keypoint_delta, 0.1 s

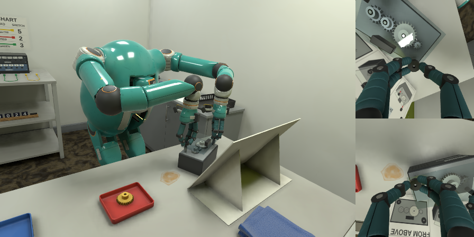R 69 395 786, -1 100 0, 65 1 76, 14, tips 0 -17 145, 12 13 146, -12 16 146. L 202 395 874, -1 100 0, -5 0 100, 14, tips 0 16 145, 12 -14 146, -12 -15 146. Base. Camera 519, 3 35 93, 100 -9 0

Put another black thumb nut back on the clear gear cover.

R500500501510500510492500490t500513494i500493497m500489496 L499501499500500487499500514t500488495i500508497m500509497 B500500500
